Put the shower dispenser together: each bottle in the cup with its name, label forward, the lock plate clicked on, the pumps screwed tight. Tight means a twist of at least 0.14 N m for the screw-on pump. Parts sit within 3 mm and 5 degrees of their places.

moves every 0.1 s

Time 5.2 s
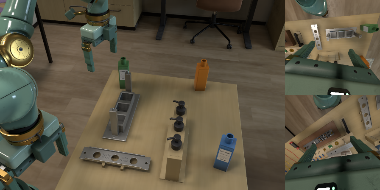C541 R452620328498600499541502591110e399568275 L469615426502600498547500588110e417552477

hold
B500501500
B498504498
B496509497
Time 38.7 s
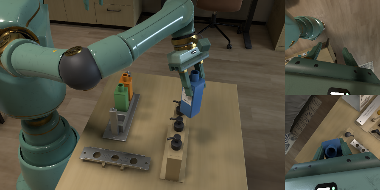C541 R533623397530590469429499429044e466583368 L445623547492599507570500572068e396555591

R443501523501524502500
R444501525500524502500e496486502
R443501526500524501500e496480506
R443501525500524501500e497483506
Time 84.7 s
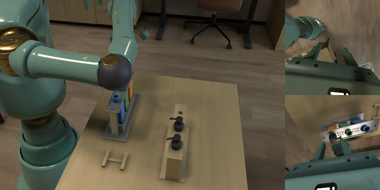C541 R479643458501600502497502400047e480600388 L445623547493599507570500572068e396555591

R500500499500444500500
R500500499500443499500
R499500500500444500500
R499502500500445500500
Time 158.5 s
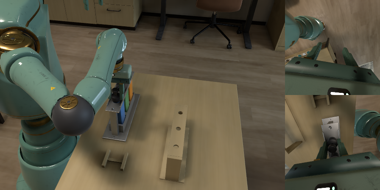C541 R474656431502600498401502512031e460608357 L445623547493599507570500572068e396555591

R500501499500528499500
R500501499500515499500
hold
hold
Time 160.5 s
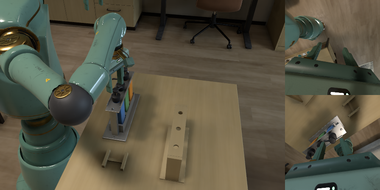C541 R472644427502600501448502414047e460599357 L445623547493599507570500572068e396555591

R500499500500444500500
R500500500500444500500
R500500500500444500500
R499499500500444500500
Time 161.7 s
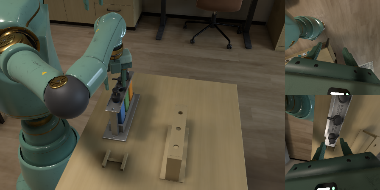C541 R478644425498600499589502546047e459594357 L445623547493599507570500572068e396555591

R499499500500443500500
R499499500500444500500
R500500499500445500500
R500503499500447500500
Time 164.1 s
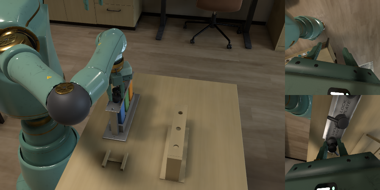C541 R478656424498600499594502533031e459599357 L445623547493599507570500572068e396555591

R500502501501556500500
R500502500500557499500
R500502501500557499500
R500502500500557499500e500503500
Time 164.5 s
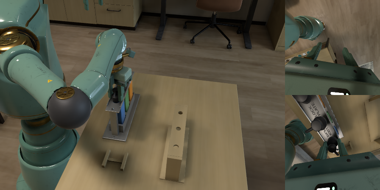C541 R475656423499600501589502454031e459602357 L444623547493599507570500572068e396555591

R501502500500556500500
R501502500500557500500
R500502500500557499500
R500502500500556499500
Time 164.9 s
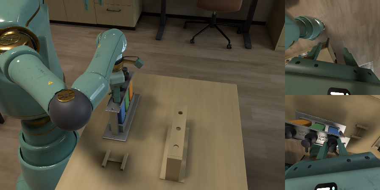C541 R473656424500600502537502407031e459604357 L444623547493599507570500572068e396555591

R500502499500556500500
R500502500500556500500
R500502500500554500500
R500502500500543500500
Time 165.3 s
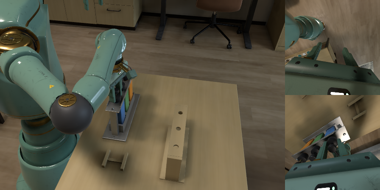C541 R471656427502600501451502413031e459606357 L444623547493599507570500572068e396555591

R501501499500530500500
R500501499500517500500e500499501
R500501500500508500500
hold
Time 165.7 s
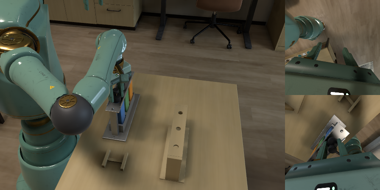C541 R472656428502600501430502429031e459607357 L445623547493599507570500572068e396555591

hold
R500501500500502500516
hold
hold
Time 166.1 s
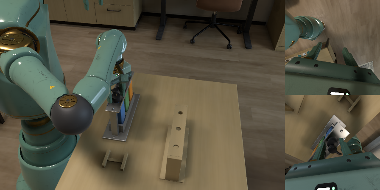C541 R472657428502600500429502429047e459607357 L445623547493599507570500572068e396555591

hold
hold
hold
R499489500
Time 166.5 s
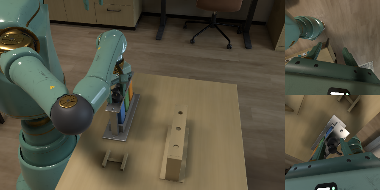C541 R472656428502600500429502430047e459607357 L445623547493599507570500572068e396555591

R499477500
R499461500
R499451500
R499446500
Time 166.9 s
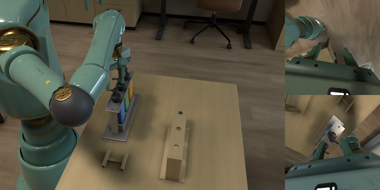C541 R472639428503600501429502430047e460601357 L445623547493599507570500572068e396555591

R499449501
R500460501
R501474500
R501487499
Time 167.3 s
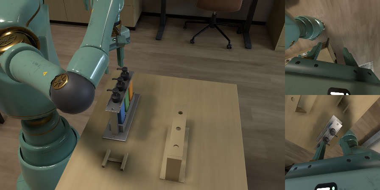C541 R472624428502600501429502430047e461593360 L445623547493599507570500572068e396555591

hold
R499500500
hold
hold
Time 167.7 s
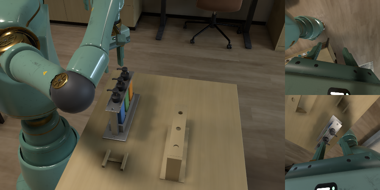C541 R472624428502600500429502430047e461593360 L445623547493599507570500572068e396555591

hold
hold
hold
hold
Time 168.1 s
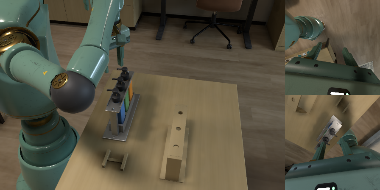C541 R472624428502600500429502430047e461593360 L445623547493599507570500572068e396555591

done
